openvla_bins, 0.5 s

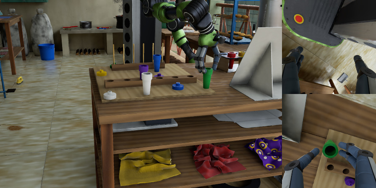R 270 -105 1152, 5 97 25, -83 18 -54, 49, tips 0 -34 145, 12 33 147, -12 33 147. L 267 -39 2085, -34 78 52, -75 -56 35, 126, tips 0 75 145, 12 -74 147, -12 -74 146. Base. Camera 1179, 1 -94 -33

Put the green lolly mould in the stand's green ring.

128 128 128 128 128 128 48 128 136 129 128 119 129 128 119 129 128 128 128 128 128 128 255 128 128 128 128 128 128 128 128 128 128 128 128
